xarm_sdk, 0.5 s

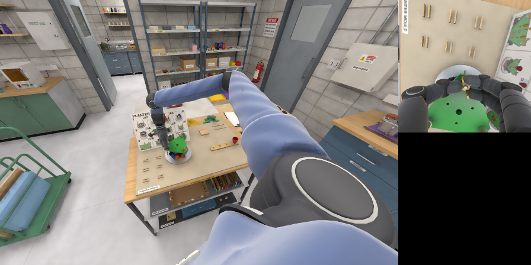R 779 -321 989, 0 0 -100, 96 -28 0, 5, tips 0 -15 158, 15 8 159, -15 16 161. Base. Camera 122 -63 1691, 57 -50 -65, -66 -75 0
arm.set_servo_cartesian([779.3, -320.8, 988.9, -179.9, 0.3, 74.0])
arm.set_gripper_position(28)
arm.move_thumb(0.0, -15.2, 157.8)
arm.move_index(15.2, 8.2, 158.9)
arm.move_middle(-15.2, 16.4, 161.1)
base.move(0.0, 0.0, 0.0)

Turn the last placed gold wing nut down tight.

arm.set_servo_cartesian([777.7, -321.9, 988.2, -180.0, 0.3, 73.1])
arm.set_gripper_position(45)
arm.move_thumb(0.0, -17.2, 157.7)
arm.move_index(15.2, 10.3, 159.0)
arm.move_middle(-15.2, 18.2, 161.3)
